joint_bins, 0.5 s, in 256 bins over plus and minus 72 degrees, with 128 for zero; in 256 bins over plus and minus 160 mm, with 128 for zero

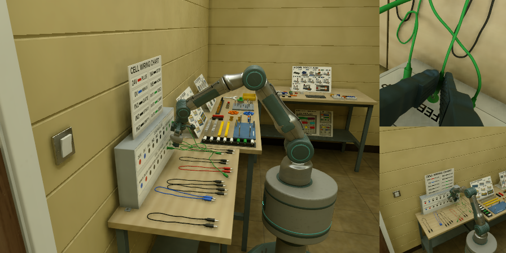R joints -8 29 93 -24 46 12, 666 15 89, 27 -26 -93, -15 94 -31, 8. Torso joints 28. Base. Camera 125 1365 716, 30 -89 -34, -95 -32 0

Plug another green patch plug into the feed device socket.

128 129 127 128 127 127 13 128 128 128 128
